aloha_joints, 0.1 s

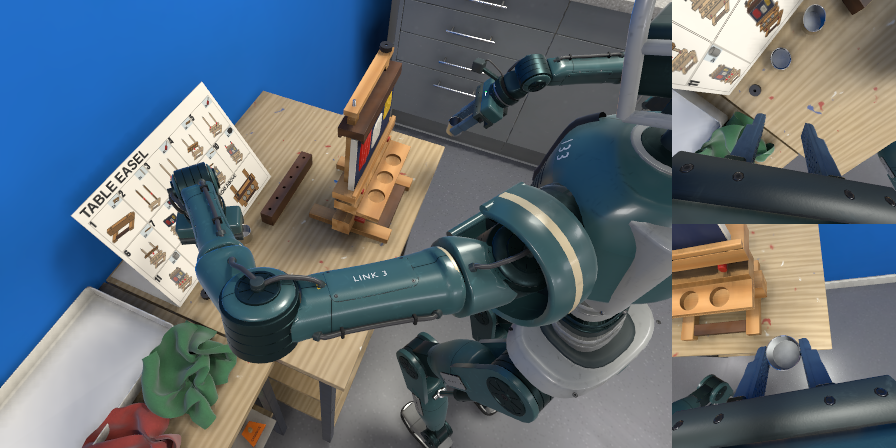R joints 60 57 -74 122 57 -58 25, 456 -143 172, 43 38 -82, 66 -75 0, 37. L joints 108 74 -123 85 96 -74 -19, 437 499 165, 0 0 -100, -46 -89 0, 45. Torso joints 419. Base. Camera -62 572 921, 47 -33 -82, -55 -83 1
[1.878, 1.297, -2.154, 1.488, 1.681, -1.297, -0.330, 0.41, 1.050, 1.002, -1.292, 2.136, 1.001, -1.015, 0.445, 0.33, 0.419, 0.000, 0.000, 0.000]

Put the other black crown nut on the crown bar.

[1.807, 1.269, -2.134, 1.400, 1.699, -1.253, -0.259, 0.42, 1.050, 1.002, -1.292, 2.136, 1.002, -1.015, 0.444, 0.28, 0.418, 0.000, 0.000, 0.000]
